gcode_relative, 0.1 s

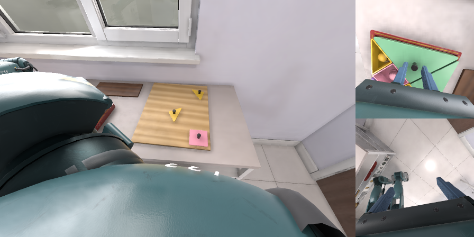R 287 -385 310, 0 0 -100, 0 -100 0, 110. L 54 779 78, 0 1 -100, 88 47 0, 36. Base. Head 40 50. Camera 88 50 525, 49 41 -77, 64 -77 0

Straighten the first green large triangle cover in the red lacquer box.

T2 G91 G1 X1.0 Y-1.1 Z7.4
